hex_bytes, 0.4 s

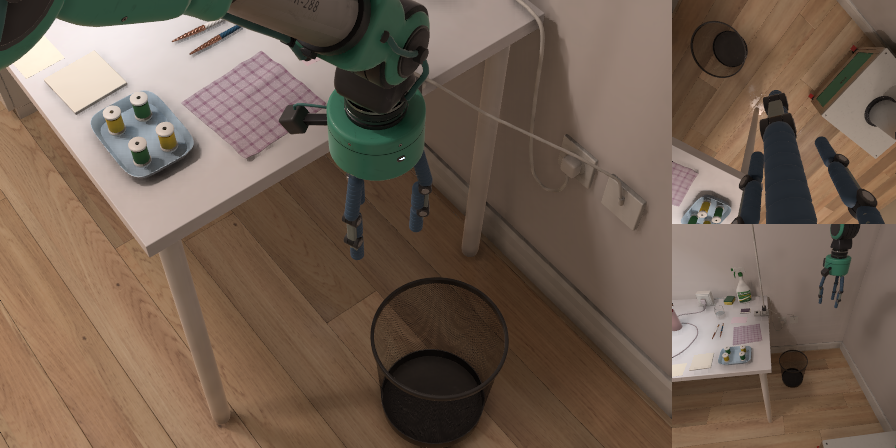R 18 939 663, 1 100 -1, 47 -1 -88, 75. Camera 1935, -3 82 58, 100 3 0

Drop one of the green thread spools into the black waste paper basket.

6273BC8BC81381296D90B
